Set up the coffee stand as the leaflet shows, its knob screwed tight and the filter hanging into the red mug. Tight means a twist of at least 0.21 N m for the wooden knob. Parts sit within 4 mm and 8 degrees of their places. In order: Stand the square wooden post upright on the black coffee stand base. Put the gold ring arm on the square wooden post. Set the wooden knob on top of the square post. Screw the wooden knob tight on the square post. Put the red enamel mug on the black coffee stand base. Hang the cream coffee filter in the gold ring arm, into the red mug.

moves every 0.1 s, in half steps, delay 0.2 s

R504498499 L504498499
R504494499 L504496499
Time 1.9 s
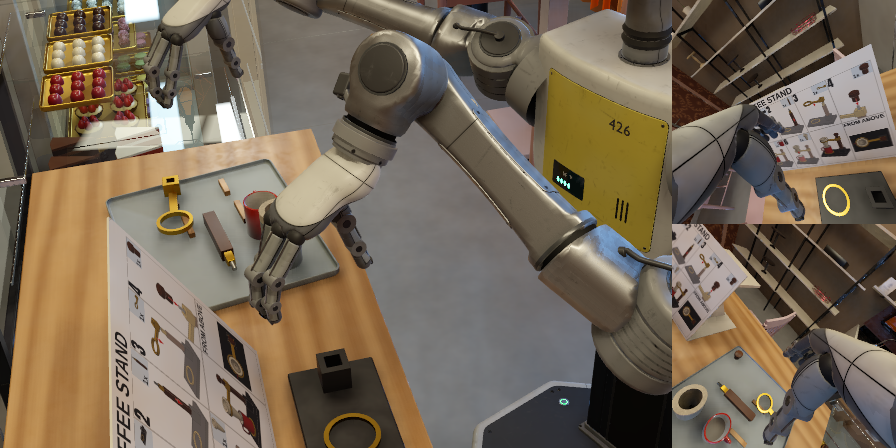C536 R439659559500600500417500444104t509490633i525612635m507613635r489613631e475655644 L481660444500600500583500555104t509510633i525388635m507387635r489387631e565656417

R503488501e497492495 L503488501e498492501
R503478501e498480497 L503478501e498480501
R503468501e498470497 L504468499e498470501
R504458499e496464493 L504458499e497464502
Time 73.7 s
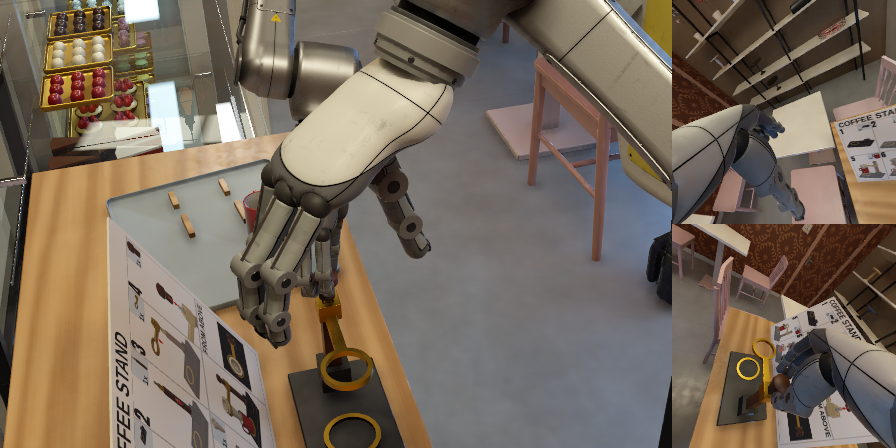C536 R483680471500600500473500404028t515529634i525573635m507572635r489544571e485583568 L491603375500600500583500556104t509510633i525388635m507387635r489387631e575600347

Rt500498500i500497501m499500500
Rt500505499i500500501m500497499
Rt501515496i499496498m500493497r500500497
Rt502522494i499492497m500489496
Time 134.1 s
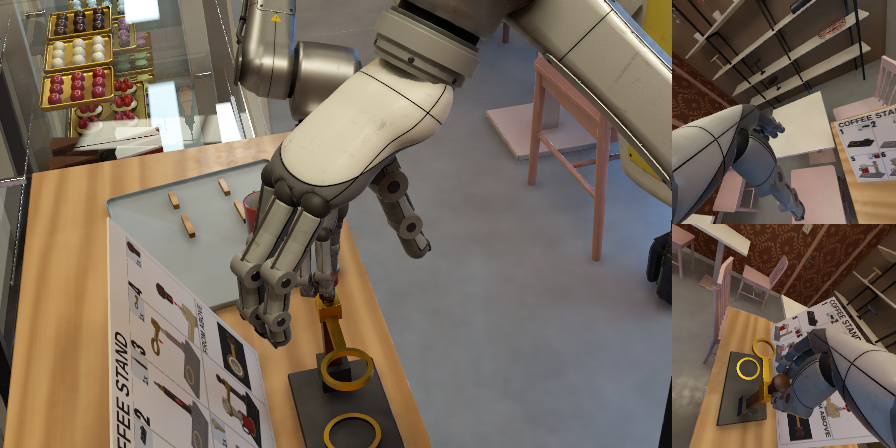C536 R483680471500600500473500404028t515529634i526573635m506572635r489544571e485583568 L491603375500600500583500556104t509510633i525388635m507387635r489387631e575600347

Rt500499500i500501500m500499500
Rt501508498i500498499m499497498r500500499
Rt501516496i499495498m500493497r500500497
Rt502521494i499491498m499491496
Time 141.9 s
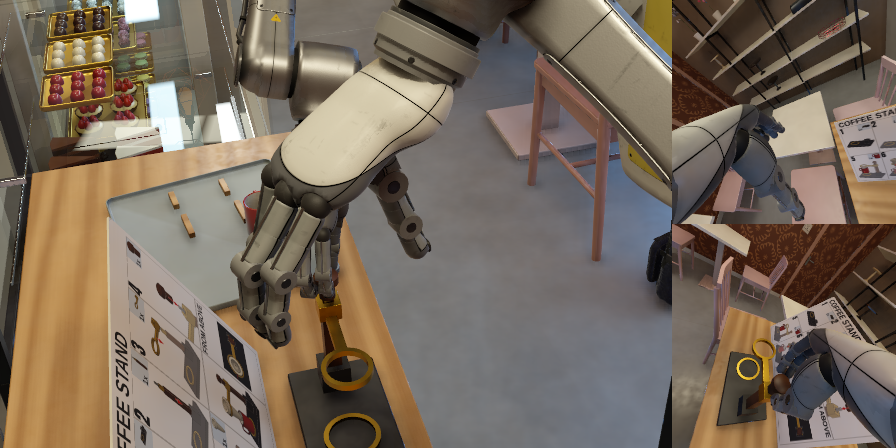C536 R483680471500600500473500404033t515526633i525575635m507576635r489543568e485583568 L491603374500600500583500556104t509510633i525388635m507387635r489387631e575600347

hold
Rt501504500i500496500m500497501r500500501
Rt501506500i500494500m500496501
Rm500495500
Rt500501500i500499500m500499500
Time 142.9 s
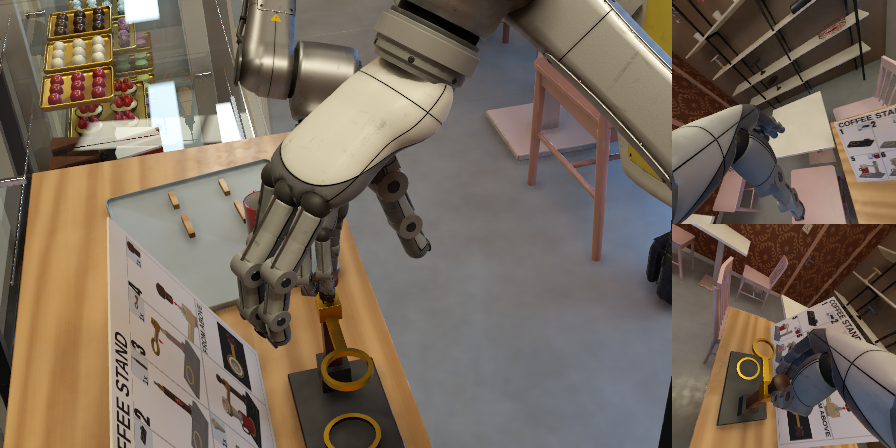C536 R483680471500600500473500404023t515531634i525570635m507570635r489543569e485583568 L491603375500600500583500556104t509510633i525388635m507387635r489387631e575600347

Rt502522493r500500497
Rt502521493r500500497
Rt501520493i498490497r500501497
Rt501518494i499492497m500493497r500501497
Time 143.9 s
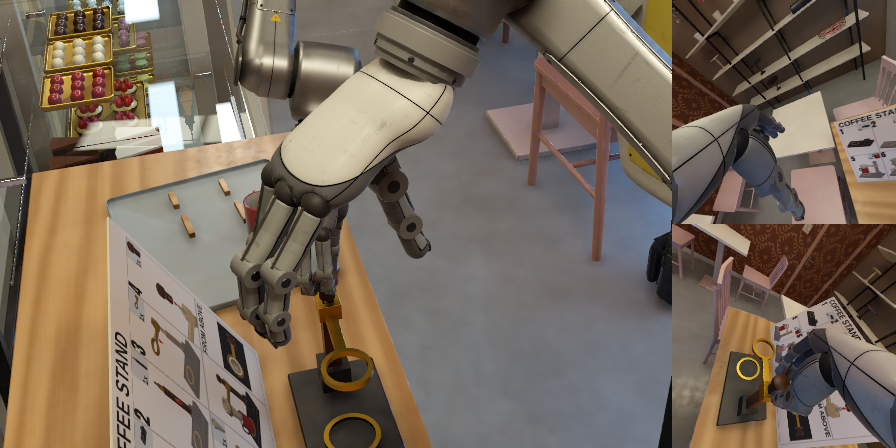C536 R483680471500600500473500404026t515529634i526571635m506571635r489543565e485583568 L491603374500600500583500556104t509510633i525388635m507387635r489387631e575600347

Rt499496500i500505500m500505500
Rt499495500i500505500m500505500r500500503
Rr500500505
Rt500498500m501502500
Rr500500503
Ri500501500
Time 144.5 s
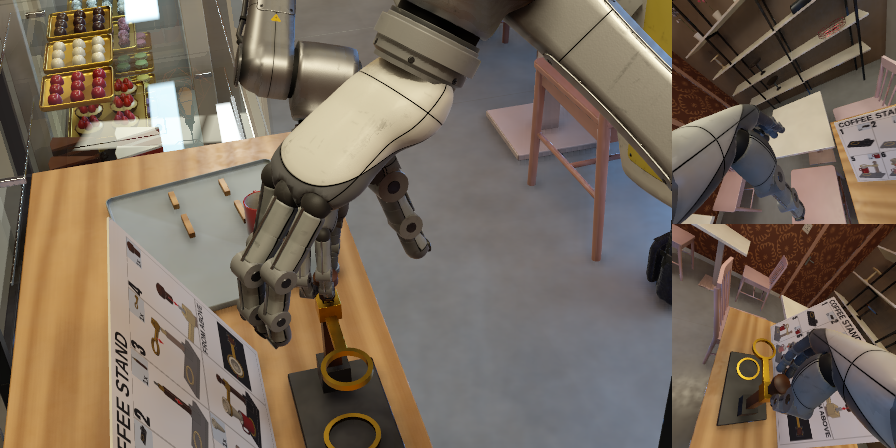C536 R483680471500600500473500404035t514525634i526576635m506576635r489543569e485583568 L491603374500600500583500556104t509510633i525388635m507387635r489387631e575600347

Rr500500501
hold
Rt500503500i500497500m500497500
Rt501504500i500496500m500496500
Rt501504500m500496500
Rt501504500i500496500m500496500
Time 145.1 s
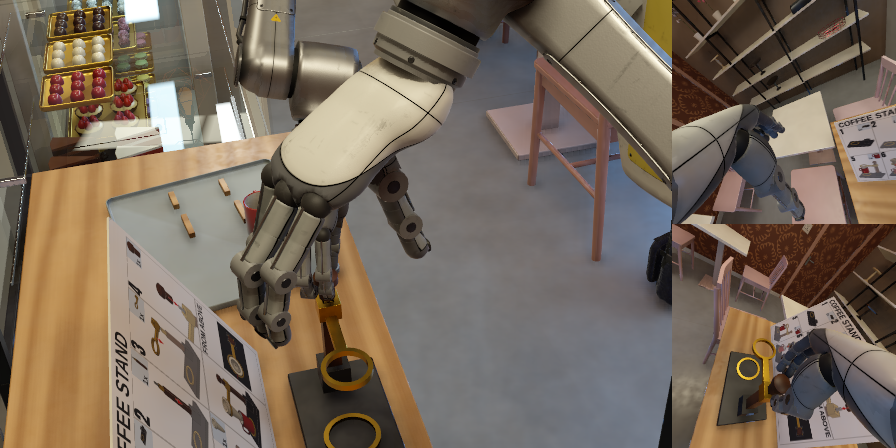C536 R483680471500600500473500404032t515527634i526574635m507574635r489543571e485583568 L491603374500600500583500556104t509510633i525388635m507387635r489387631e575600347

Ri500496500m500496500
Rt500503500i500496500
Rt500505499i499499500
Rt501513497i499497499m499495498r500501498
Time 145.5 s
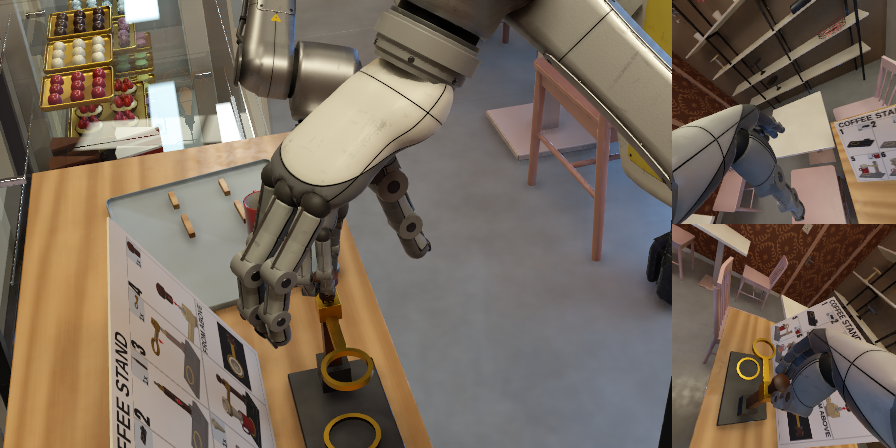C536 R483680471500600500473500404025t515530634i526570635m507571635r489543571e485583568 L491603375500600500583500556104t509510633i525388635m507387635r489387631e575600347

Rt502520494i498493498m499492497r500500497
Rt501519494m499492496r500500497
Rt501516496i499492498m500492497r500500497
Rt501515496r500500497
Rt500515496r500500497
Rt500515496i499493498r500501497
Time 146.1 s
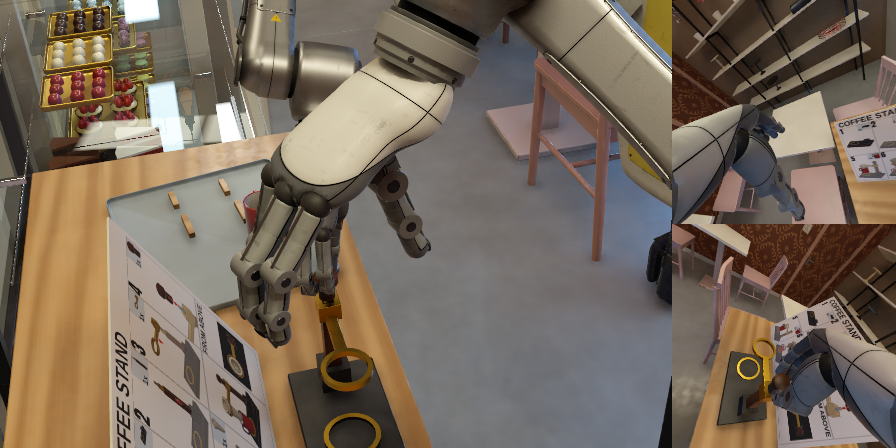C536 R483680471500600500473500404022t515532634i525569635m506570635r489543567e485583568 L491603375500600500583500556104t509510633i525388635m507387635r489387631e575600347

Rt500514496i499494498m500493498r500501497
Rt500507498i500497499m500497499r500500499
Rt500501500i500499500m500500499r500499502
Rt500499500i500501500m500501500
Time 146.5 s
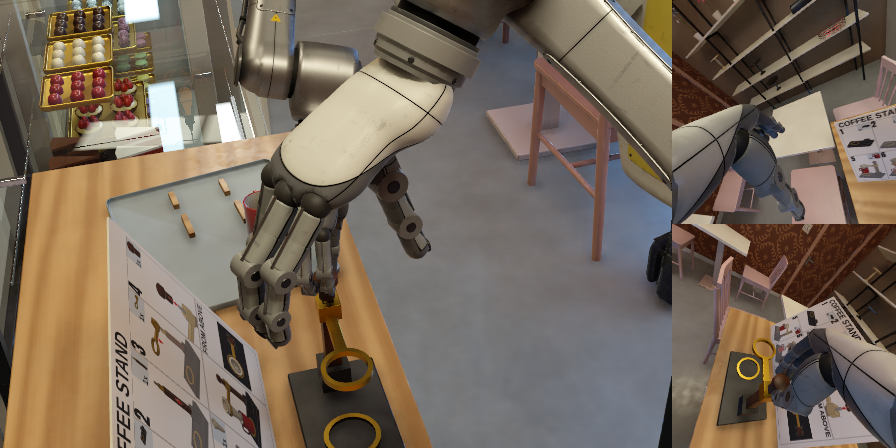C536 R483680471500600500473500404022t515531634i525569635m507570635r489544563e485583568 L491603375500600500583500556104t509510633i525388635m507387635r489387631e575600347

hold
Rt500500499i500501500m500501500
Rt500499500i500502500m500501500
Rt499496500i500505500m500505500
Ri500504500m500504500
Ri500503500r500500501
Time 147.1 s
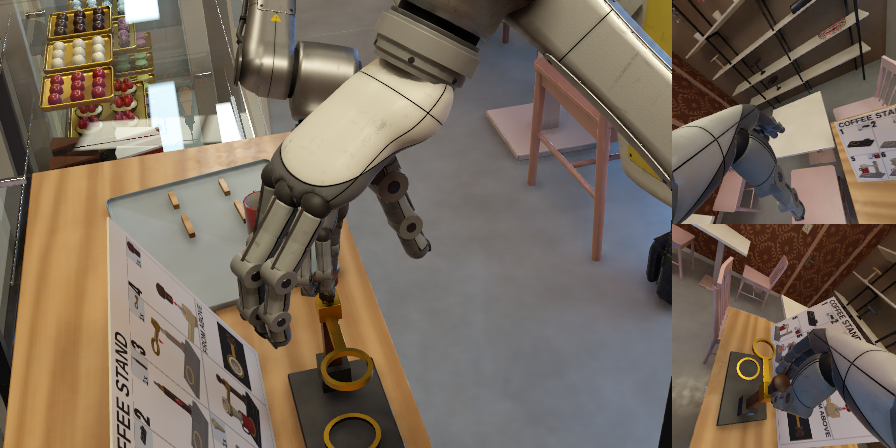C536 R483680471500600500473500404029t515528634i526572635m507573635r489543565e485583568 L491603374500600500583500556104t509510633i525388635m507387635r489387631e575600347

Ri500502500m500501500r500500503
Rm500501500r500500504
Rr500500504
Rr500500503
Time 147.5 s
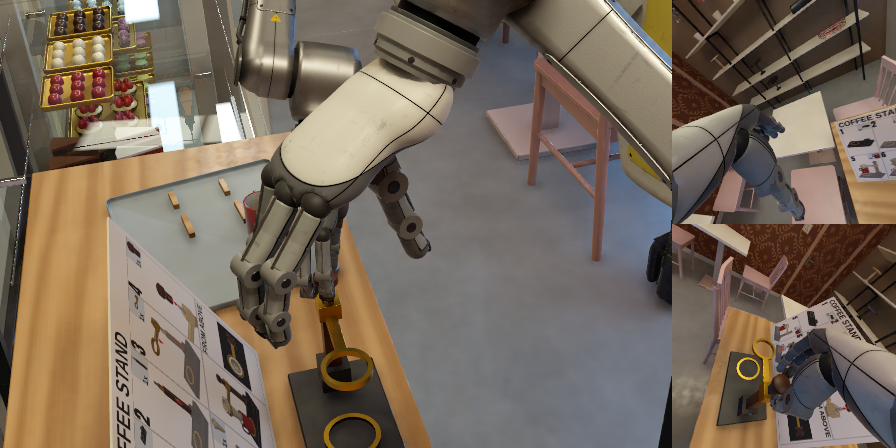C536 R483680471500600500473500404035t514525634i526576635m507576635r489543568e485583568 L491603374500600500583500556104t509510633i525388635m507387635r489387631e575600347

hold
Rt500503500i500498500m500497500
Rt501504500i500496500m500496500
Rt501504500
Rt501504500i500496500m500496500
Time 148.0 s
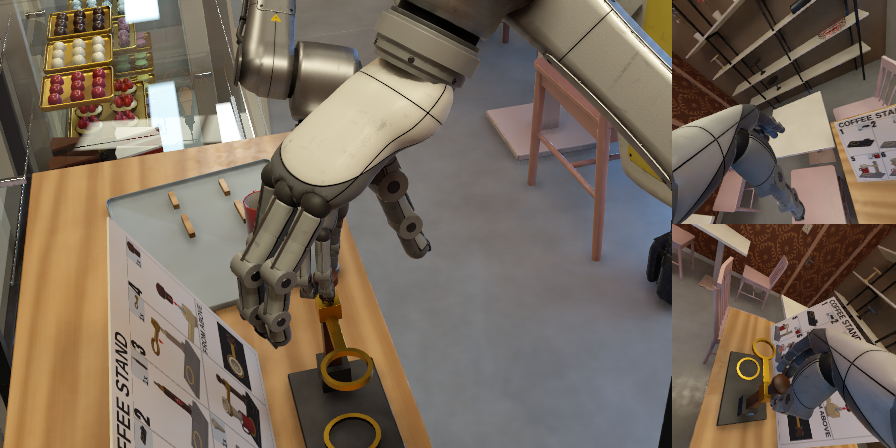C536 R483680471500600500473500404033t515526634i526575635m507575635r489543571e485583568 L491603374500600500583500556104t509510633i525388635m507387635r489387631e575600347

Ri500496500m500496500
Rt500499500i500501500m500501500
Rt500508498i499498499m500498499r500500499
Rt501518495i499494498m500493497r500500497
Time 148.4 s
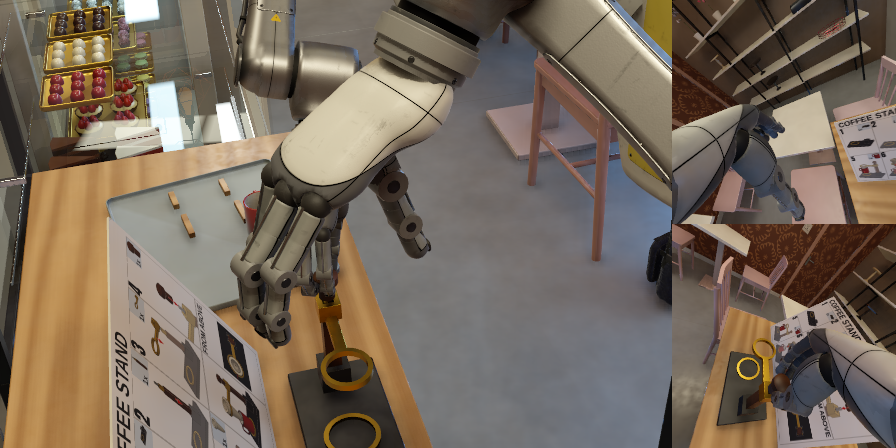C536 R483680471500600500473500404026t515529634i525571635m507572635r489543571e485583568 L491603375500600500583500556104t509510633i525388635m507387635r489387631e575600347

Rt502523492i499490497m500490496
Rt501518495i499493498m500492497r500500497
Rt501514496m500493498r500500497
Rt501514497r500500497
Rt501514496i499494499r500500497
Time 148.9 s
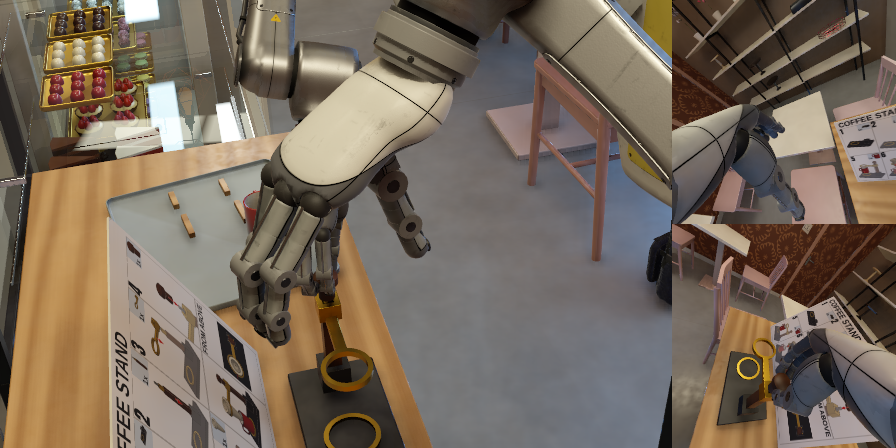C536 R483680471500600500473500404022t516532633i525570634m507570634r489543567e485583568 L491603375500600500583500556104t509510633i525388635m507387635r489387631e575600347

Rt501515496r500501497
Rt501515496r500501497
Rt500508498i500497499m500497499r500500499
Rt500499500i500500499m500499500r500499502
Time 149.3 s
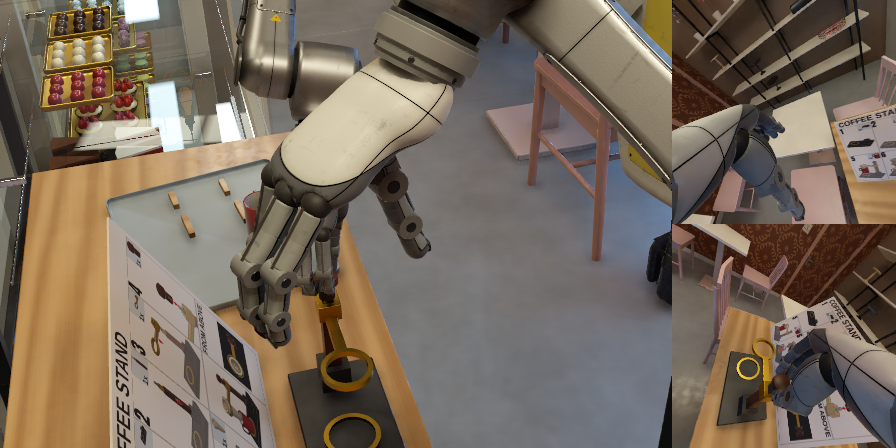C536 R483680471500600500473500404022t515532634i525570635m507570635r489544563e485583568 L491603375500600500583500556104t509510633i525388635m507387635r489387631e575600347

Ri500501500m500501500
hold
Rt500500499i500501500m500502500
Ri500502500
Rt499497500i500504500m500504500
Rt499496500i500503500
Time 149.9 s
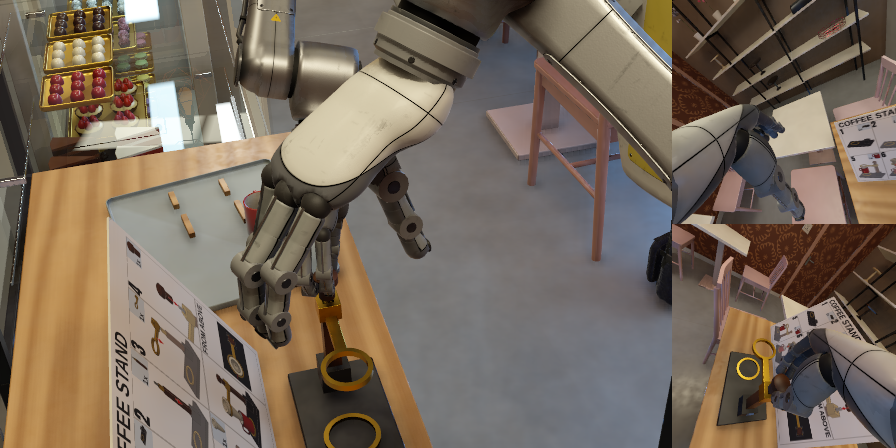C536 R483680471500600500473500404027t515529633i525571635m507572635r489543565e485583568 L491603374500600500583500556104t509510633i525388635m507387635r489387631e575600347

Rt499497500i500501500
Rt500498500i500501500r500500503
Rm500501500r500500504
Ri500502500r500500505
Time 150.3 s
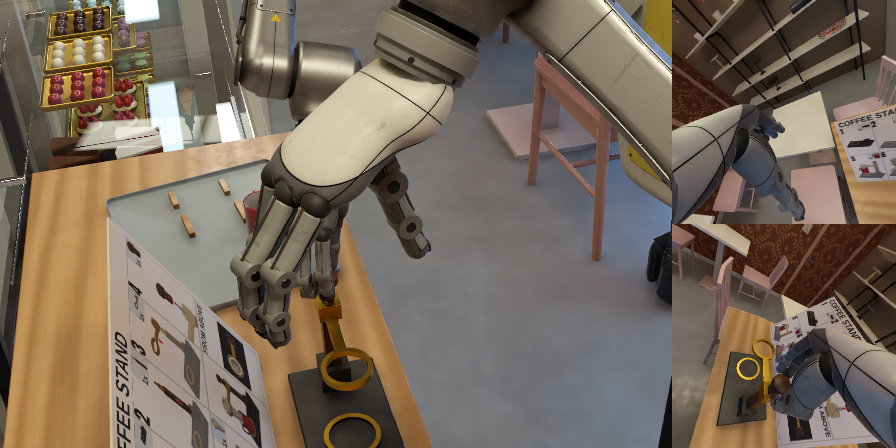C536 R483680471500600500473500404033t514525633i525574635m507575635r489543565e485583568 L491603374500600500583500556104t509510633i525388635m507387635r489387631e575600347

Ri500502501
Rt500500501r500500502
Rt500502500i500498500m500497500r500500501
Rt501504500i500495500m500496500
Rt501505500i500495500m500496500
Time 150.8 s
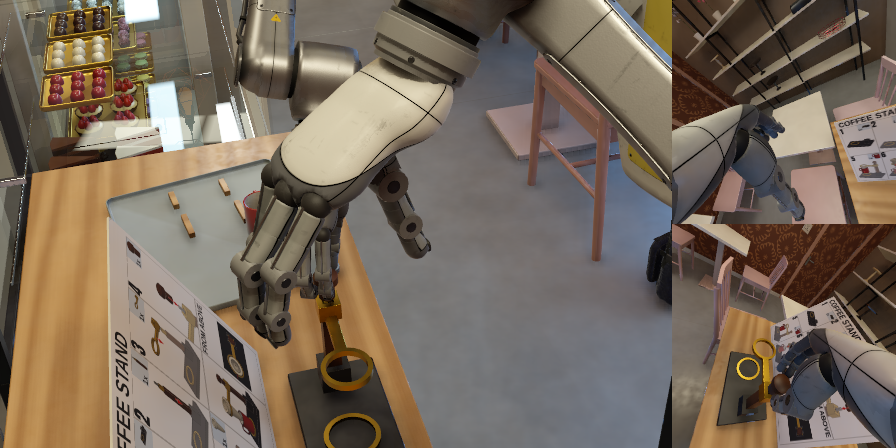C536 R483680471500600500473500404036t514525634i525577636m507576635r489543570e485583568 L491603374500600500583500556104t509510633i525388635m507387635r489387631e575600347

Ri500496500m500496500
Rt500503500i500496500m500496500
Rt500501500i500499500m500499500
Rt501510498i500496499m500497499r500501498
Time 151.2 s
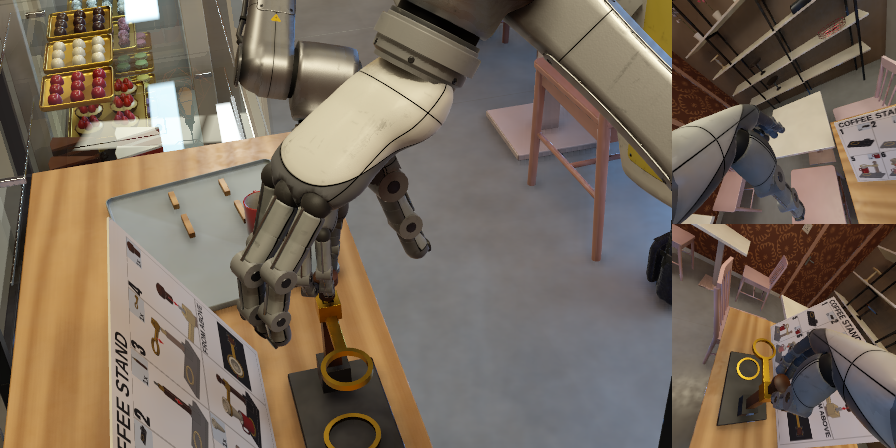C536 R483680471500600500473500404026t515529634i525570635m507571635r489543571e485583568 L491603375500600500583500556104t509510633i525388635m507387635r489387631e575600347

Rt501518495i499493498m500493497r500500497
Rt502520494i499491497m499492496r500500497
Rt501517495m499491497r500500497
Rt501514496i499492498m500492498r500500497
Rt501514496m500493498r500500497
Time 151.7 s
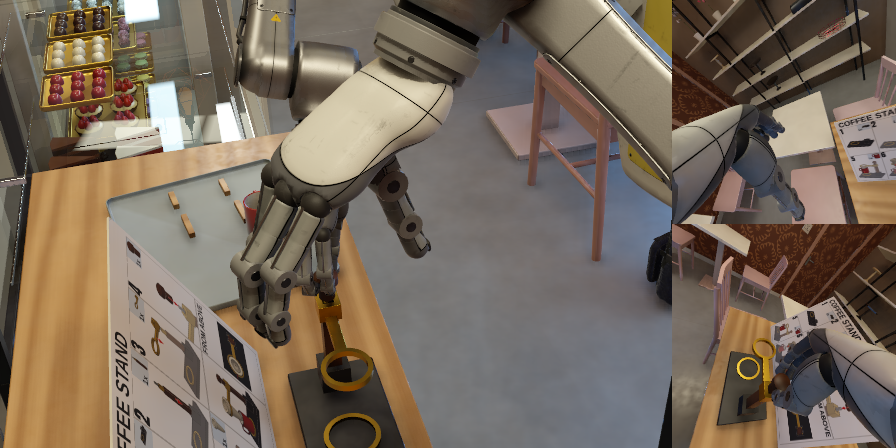C536 R483680471500600500473500404022t515532634i526569635m506570634r489543567e485583568 L491603375500600500583500556104t509510633i525388635m507387635r489387631e575600347

Rt501514496r500501497
Rt500507498i499496499m500497499r500500499
Rt500501500i500500499m499500500r500500502
Rt500499500i500501500m500501500
Ri500501500m500501500
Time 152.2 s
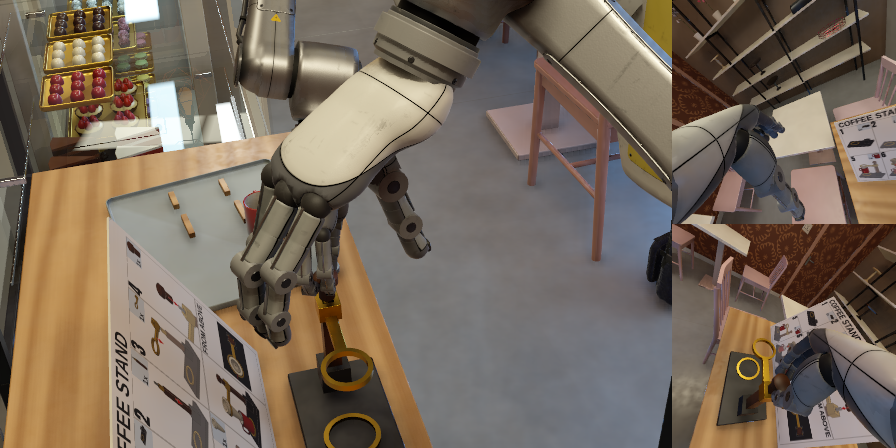C536 R483680471500600500473500404023t515530634i526569635m507570635r489544564e485583568 L491603374500600500583500556104t509510633i525388635m507387635r489387631e575600347

Ri500501500m500501500
Rt500499500i500502500m500502500
Rt499496500i500505500m500505500
Rt499495500i500505500r500500502
Rt499497500i500504500r500500504
